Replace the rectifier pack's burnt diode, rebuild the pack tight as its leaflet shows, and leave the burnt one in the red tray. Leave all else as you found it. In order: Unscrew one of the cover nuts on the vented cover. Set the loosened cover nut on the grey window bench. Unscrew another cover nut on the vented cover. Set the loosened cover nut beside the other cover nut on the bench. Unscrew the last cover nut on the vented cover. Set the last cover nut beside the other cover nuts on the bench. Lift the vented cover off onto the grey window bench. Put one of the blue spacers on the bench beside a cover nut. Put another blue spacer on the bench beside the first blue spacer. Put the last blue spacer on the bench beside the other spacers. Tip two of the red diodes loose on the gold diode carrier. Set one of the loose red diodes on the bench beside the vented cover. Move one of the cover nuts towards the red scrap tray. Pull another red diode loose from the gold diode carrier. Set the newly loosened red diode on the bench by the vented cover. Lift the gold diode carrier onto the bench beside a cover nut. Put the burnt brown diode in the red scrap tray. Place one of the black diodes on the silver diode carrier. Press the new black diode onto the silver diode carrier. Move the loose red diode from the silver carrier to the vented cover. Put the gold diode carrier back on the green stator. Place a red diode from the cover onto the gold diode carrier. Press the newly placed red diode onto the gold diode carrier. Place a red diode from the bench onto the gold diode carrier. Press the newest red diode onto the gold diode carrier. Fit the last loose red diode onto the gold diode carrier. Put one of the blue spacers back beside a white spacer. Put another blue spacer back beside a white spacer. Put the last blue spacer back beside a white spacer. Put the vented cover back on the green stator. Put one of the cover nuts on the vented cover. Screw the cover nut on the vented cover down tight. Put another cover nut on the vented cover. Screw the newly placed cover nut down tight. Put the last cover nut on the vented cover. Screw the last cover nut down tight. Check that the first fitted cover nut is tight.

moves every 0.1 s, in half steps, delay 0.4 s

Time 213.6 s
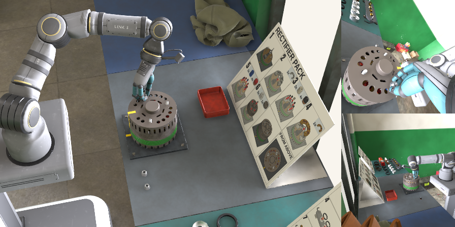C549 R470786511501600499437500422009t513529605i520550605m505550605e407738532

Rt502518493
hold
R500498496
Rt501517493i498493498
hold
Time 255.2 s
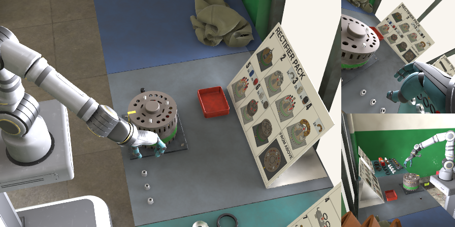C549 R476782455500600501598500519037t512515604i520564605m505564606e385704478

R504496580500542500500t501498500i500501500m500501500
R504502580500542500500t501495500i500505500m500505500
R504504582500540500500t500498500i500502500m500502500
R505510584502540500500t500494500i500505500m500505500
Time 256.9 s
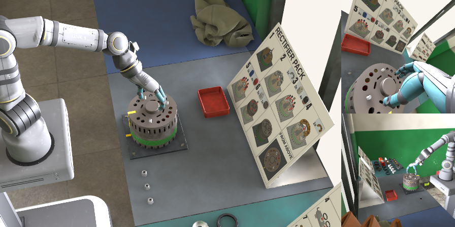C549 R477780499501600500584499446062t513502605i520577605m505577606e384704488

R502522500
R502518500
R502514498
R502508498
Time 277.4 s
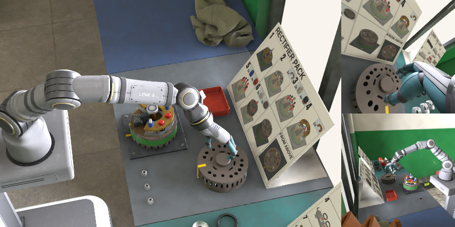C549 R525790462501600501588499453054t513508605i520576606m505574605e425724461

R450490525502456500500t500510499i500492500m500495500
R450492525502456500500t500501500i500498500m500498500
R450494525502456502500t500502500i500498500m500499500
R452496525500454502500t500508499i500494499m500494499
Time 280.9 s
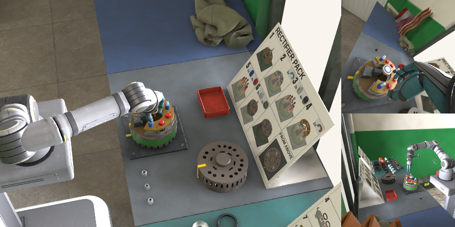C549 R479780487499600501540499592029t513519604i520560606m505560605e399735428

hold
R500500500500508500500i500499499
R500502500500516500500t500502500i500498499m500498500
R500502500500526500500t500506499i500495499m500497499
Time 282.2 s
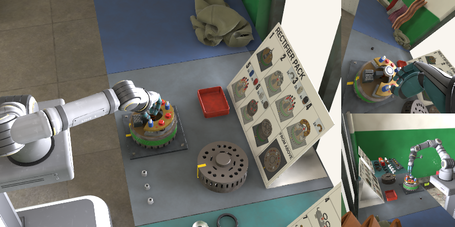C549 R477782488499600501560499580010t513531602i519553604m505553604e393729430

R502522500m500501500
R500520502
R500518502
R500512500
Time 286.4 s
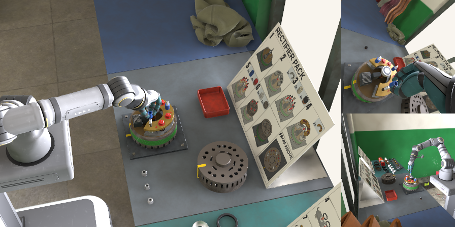C549 R476780488500600501569499573008t512529604i520550605m505549605e390725433

R514500464t501511497i499495499m499496499
R524502441t501511496m499495498
R533506424t501511496i498494498
R536520418i498492498m500494498
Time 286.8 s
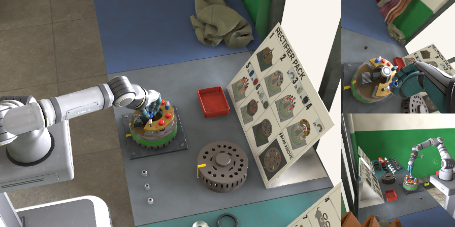C549 R476780488499600501569499573007t512529604i521549605m506549605e390725433

R536536422t502511496i498492497
R530558437e520542476
R523574451
R515588470
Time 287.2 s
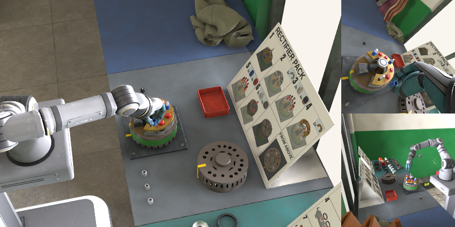C549 R480780479499600502569499573006t512531604i521550605m505549605e391729430

R507594485
R502596496
R500592500
R500568500
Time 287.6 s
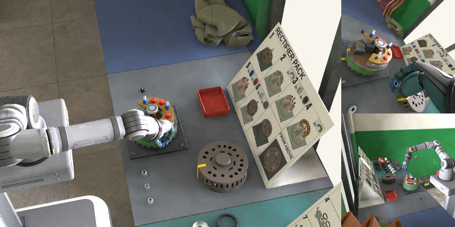C549 R486790466499600502568499573006t512530604i520549605m505548605e394736425

R500542502
R500522500
R502516500
R502512500
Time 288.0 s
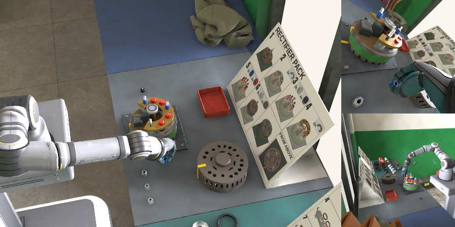C549 R487808464499600502569499573006t512530604i520549605m505548605e397742423

R502508500
hold
hold
Rt501506498i499496499m500497499
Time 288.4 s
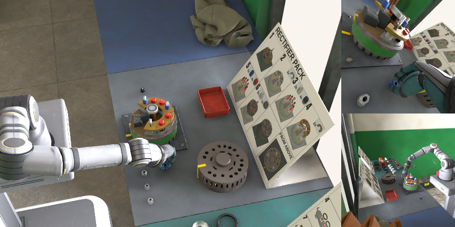C549 R487814464499600501569499573006t512530604i520549605m505548605e398744422

Rt500501500i500500501m500499500
Rt500499500i500501500m500501500
Rt500499500i500502500m500502500
Rt500498500i500502499m500503500
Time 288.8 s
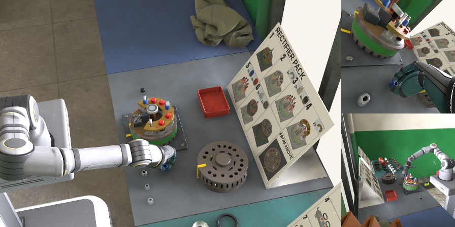C549 R487815464500600501569499573006t512530604i520549605m505548605e398744422

Rt500498500i500503500m500504500
Rt500493500i500507500m500509500
Rt501494500m500507500
hold
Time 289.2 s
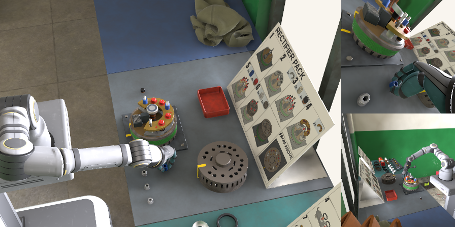C549 R487815464499600501569499573010t512527604i521551605m505550605e398744422

hold
Ri499500500
hold
hold
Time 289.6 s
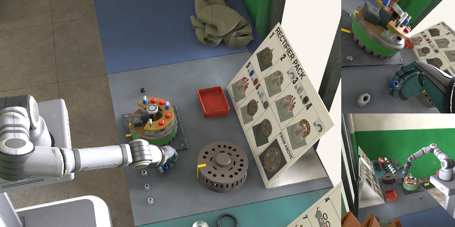C549 R487815464499600501569499573023t512522604i521557605m505557605e399744422

hold
R500494500
R500488500
R500480500
R502474500
R502472500
R500476500
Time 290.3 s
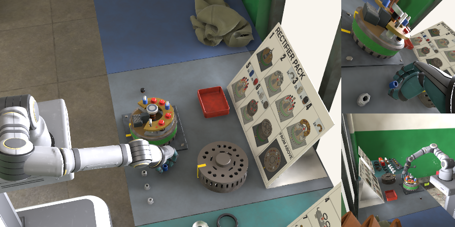C549 R487814464499600501569499573024t513521604i520558605m505558605e398744422

R500484500
hold
hold
hold
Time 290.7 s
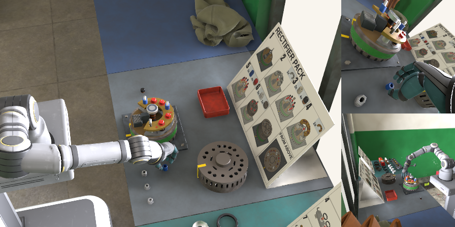C549 R487810464499600501569499573024t513521604i520558605m505558605e398743423

R500484502e498500498
R500464504500502500500
R501440506500506500500
R501422512500508500500
R502412522500512500500
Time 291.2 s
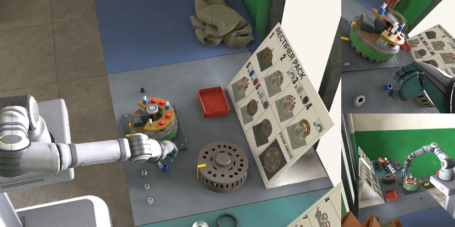C549 R487808464499600501569499573024t513521604i520558605m505558605e397742423

R503414532500516500500
R505426550500518500500
R507440566500520500500m500499500
R508454580500520500500e509448549
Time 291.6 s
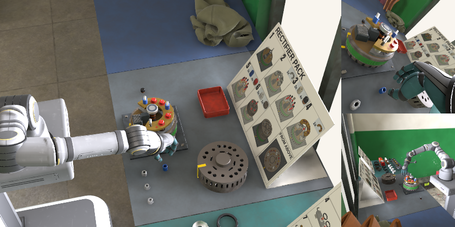C549 R487799465500600501571499571024t513521604i520558605m505558605e395738424

R509466586500522500500
R507480590502520500500t500504499i500498499m500498499
R505490592502520500500t500501500i500499500m500499500
R503500592500518500500t500503500i500498500m500498500
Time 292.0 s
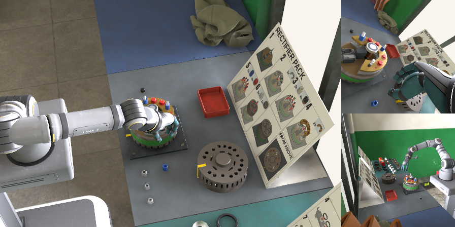C549 R487785473500600501578500563024t513521604i520558605m505558605e394727431

R503506590500516500500t500500501i500500501m500500501
R503508574500512500500t500502500i500499500m500498500
R504508556502508500500t500499500i501500500m500501500
R501506530
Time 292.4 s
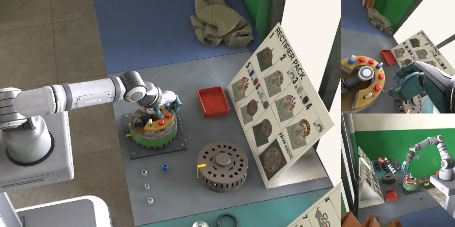C549 R489780489500600502586499551021t513523604i520556605m505556605e396718443

Rm500501500
R500500502
Ri499500500
hold
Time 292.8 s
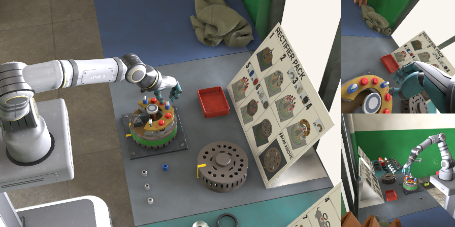C549 R489781504499600501590500544019t513524604i520556605m505555605e399712455

hold
R502504498
R502510498
R500516500
R500522500
R500524500
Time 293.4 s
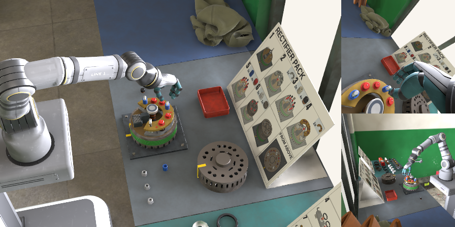C549 R489782505500600502590499544021t513522604i520556605m505556605e400711456

R502524498
R502522498
R500522498
R500518500
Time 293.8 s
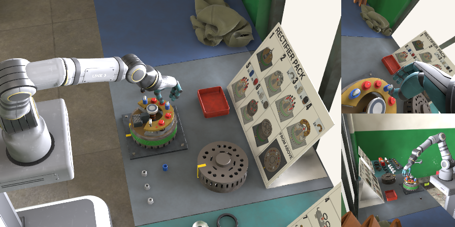C549 R489784505500600502590499544021t513522604i520556605m505556605e400711457

R502514500
R502508500
hold
hold
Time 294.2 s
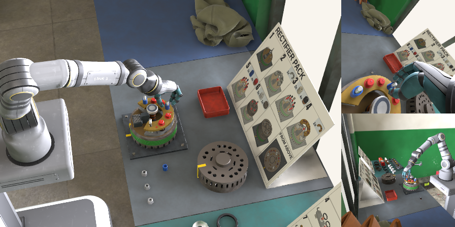C549 R489789505500600502590499544021t513522604i520556605m505556605e402712457

hold
hold
R500500498t500502500i500497500m500497500
Rt500504500i500495500m500495500
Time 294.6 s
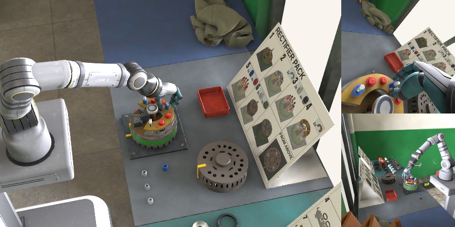C549 R489791505500600502590499544021t513522604i520556605m505556605e403712457

Ri500495500m500495500
Rt500504500i500495500m500495500
Rt500503500i500496500m500496500
Rt500504500
Rt500502499i500498499m500499499
Rt501507498i499496498m500497498
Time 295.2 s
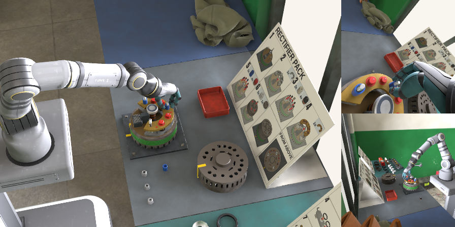C549 R489791505500600502590499544013t513526604i520551605m505552605e402712457

Rt501512496i499494497m500495497
Ri499494498
Rt501512496i499493498m500495498
hold
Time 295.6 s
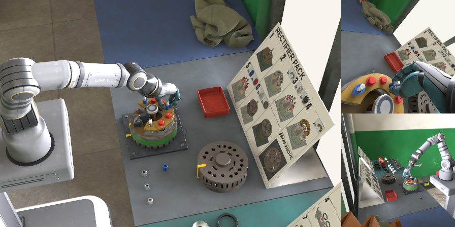C549 R489791505500600502590499544010t513527604i520550606m505549605e402712457

hold
hold
R502496500
R502492500
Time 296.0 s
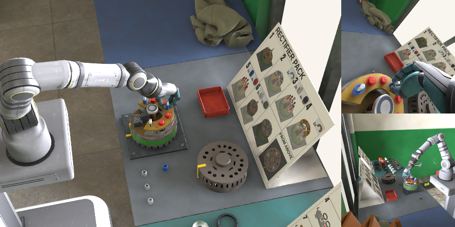C549 R489791505500600502590499544007t513529604i520549605m506548604e402712457

R502488500
R500486498
R500482498
R500480500
R502478500
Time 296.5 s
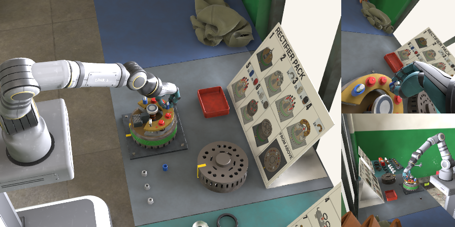C549 R489790505500600502590499544007t513529604i520549605m506548605e402712457

R502476500
R500476500
R500476500
R500478500
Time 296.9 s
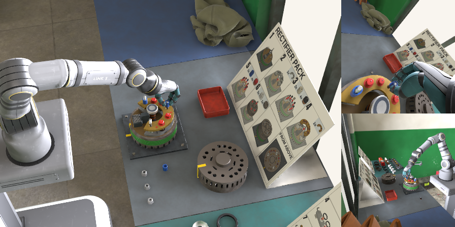C549 R489787505500600502590499544007t513529604i520549605m506548605e401712457

R502480498
hold
hold
hold
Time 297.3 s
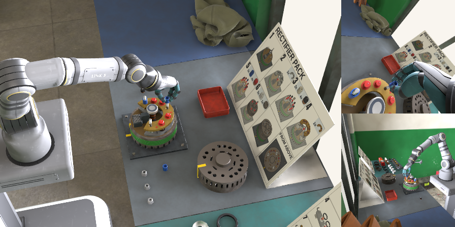C549 R489783505500600502590499544007t513529604i520549605m506548605e400711457

R502498484
R506498463500498500500
R508500437500496500500e495524450
R510502419500494500500
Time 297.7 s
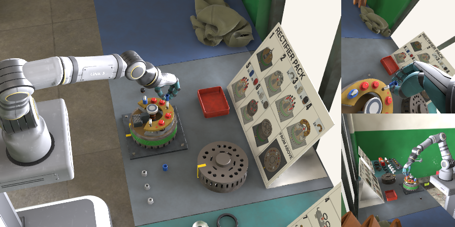C549 R489780505500600502590499544007t513529604i520549605m506548605e399711456

R509502407500492500500
R508504405
R504504405498494500500
R502506405498494500500
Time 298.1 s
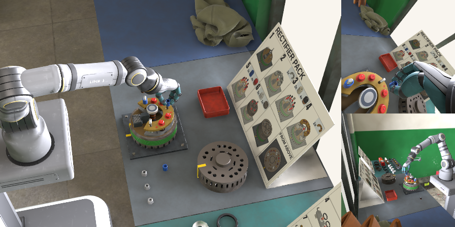C549 R490780495500600502589499545007t513529604i520549605m506548605e398715449

R500512405
R499522408500496500500
R497532412500496500500
R496540418500496500500
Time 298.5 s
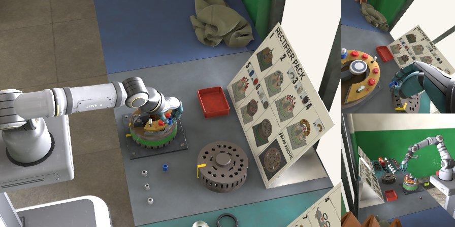C549 R491781480500600502587499549007t513529604i520549605m506548605e396720441

R494552424
R495564434498498500500t502511496i498492497m499496498
R496576456e501540472
R498586478
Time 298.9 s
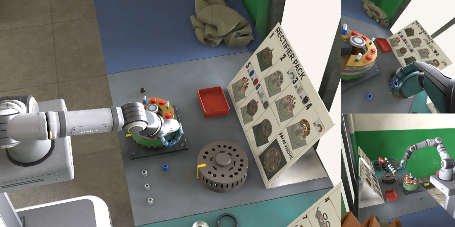C549 R491786461500600502586499552007t513529604i520549605m506548605e392728431

R499592494
R500588498500500500500
R500566502
R500538502
